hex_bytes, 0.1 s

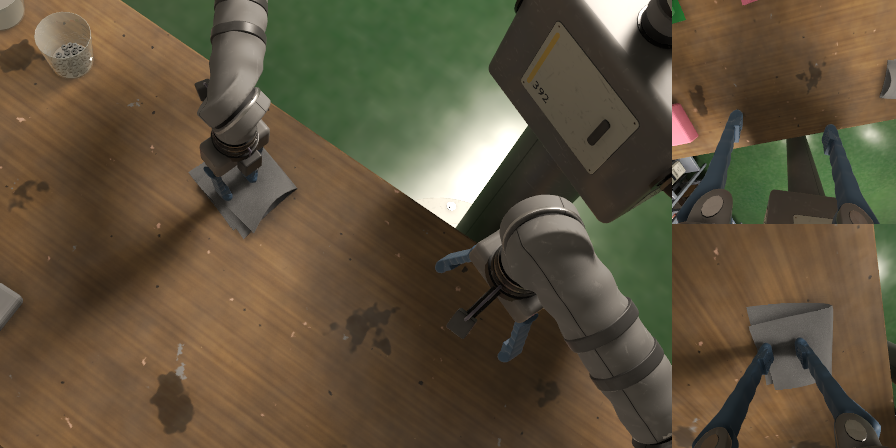R -30 1230 534, 1 100 0, 76 -1 65, 35. L 296 1003 273, 0 100 0, -55 0 83, 124. Camera 1261, 10 93 35, 99 -11 0

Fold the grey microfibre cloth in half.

800800800800800800B70800800800800800800000
